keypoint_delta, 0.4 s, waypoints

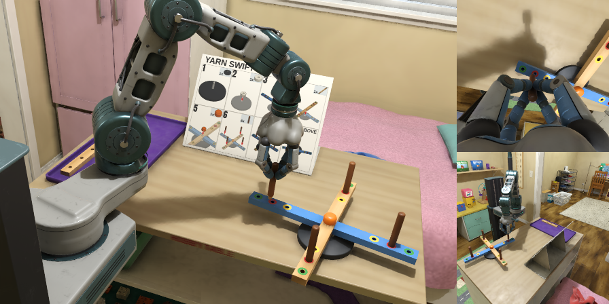R 160 620 961, 0 100 0, 64 0 -77, 10, tips 0 -15 156, 13 0 157, 0 15 157, -15 0 157. Base. Camera 773, 4 51 86, 100 -7 0

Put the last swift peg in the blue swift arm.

R505502497508499493495499509t500509495i482499490m500484491r518499489 B500500500
